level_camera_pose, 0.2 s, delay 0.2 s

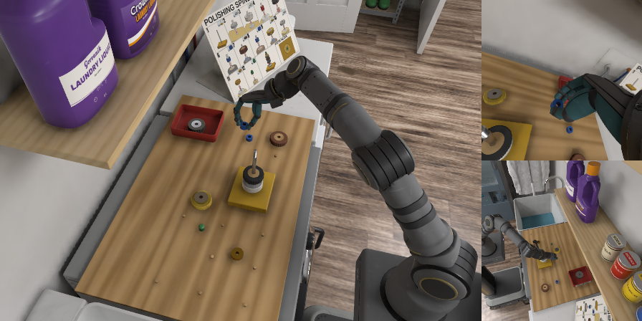R 29 714 733, -20 94 -27, -80 -1 60, 16, tips 13 26 104, 20 54 105, 6 55 105. Base. Camera 902, 2 76 64, 100 -3 0
R507679433480594473420499560016t500500500i500500500m500500500 B500500500

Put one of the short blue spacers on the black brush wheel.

R513671410484596477417500556000t500510497i499496499m499495498
